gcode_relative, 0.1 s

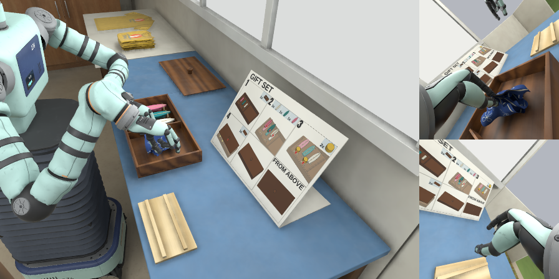R 508 -355 203, 28 -1 -96, 87 -41 26, 26, tips 12 13 105, 13 66 105, 5 37 62. L 454 -97 84, 38 -22 -90, -78 45 -44, 0, tips 10 -28 106, 15 -39 104, 6 -38 53. Base. Camera 522 -921 677, 13 78 -62, 99 -15 2

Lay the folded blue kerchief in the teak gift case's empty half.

T1 G91 G1 X0.0 Y0.0 Z0.0 A0.0 B0.0 C0.0 S25.9
T2 G91 G1 X-4.9 Y3.0 Z-9.0
